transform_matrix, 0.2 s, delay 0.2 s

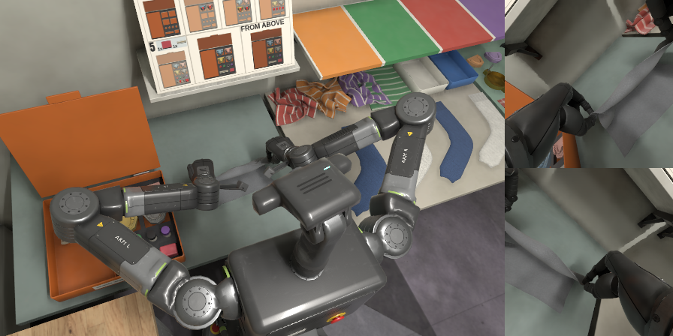R 432 -126 903, 15 0 -99, 98 12 15, 0, tips 11 42 124, 18 50 125, 6 45 62, -10 43 56, -22 42 51. L 431 97 896, 19 0 -98, -97 18 -18, 0, tips 16 -39 122, 17 -54 124, 7 -45 63, -10 -43 56, -22 -42 51. Base. Camera -114 215 1901, 46 -23 -86, -34 -94 7
right matrix: -0.122 0.981 0.149 0.432 0.992 0.124 0.001 -0.126 -0.018 0.148 -0.989 0.903; gripper: 0.000; thumb: 0.011 0.042 0.124; index: 0.018 0.050 0.125; middle: 0.006 0.045 0.062; ring: -0.010 0.043 0.056; little: -0.022 0.042 0.051
left matrix: -0.178 -0.966 0.188 0.431 -0.983 0.182 0.003 0.097 -0.037 -0.184 -0.982 0.896; gripper: 0.000; thumb: 0.016 -0.039 0.122; index: 0.017 -0.054 0.124; middle: 0.007 -0.045 0.063; ring: -0.010 -0.043 0.056; little: -0.022 -0.042 0.051
base: 0.000 0.000 0.000

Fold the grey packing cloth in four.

right matrix: -0.132 0.982 0.134 0.466 0.991 0.134 -0.005 -0.122 -0.023 0.132 -0.991 0.961; thumb: 0.017 0.055 0.120; index: 0.019 0.038 0.120; middle: 0.006 0.045 0.063; little: -0.021 0.041 0.052
left matrix: -0.178 -0.972 0.152 0.470 -0.984 0.180 -0.001 0.099 -0.026 -0.150 -0.988 0.951; thumb: 0.016 -0.045 0.121; index: 0.018 -0.048 0.122; ring: -0.010 -0.042 0.056; little: -0.021 -0.041 0.052
